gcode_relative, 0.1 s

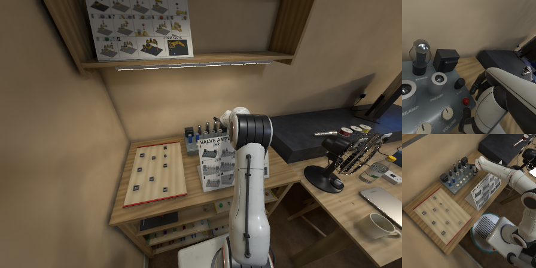R 712 -304 881, 1 3 -100, 47 -88 -2, 24, tips 24 35 155, 24 98 156, 8 62 105, -14 57 94, -30 56 84. Base. Camera 26 132 1545, 77 -21 -61, -27 -96 0

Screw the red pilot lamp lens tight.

G91 G1 X0.0 Y0.0 Z0.0 A0.0 B0.0 C0.0 S17.1
M100 (thumb) 0.4 2.9 0.0
M100 (index) 0.0 -2.0 0.5
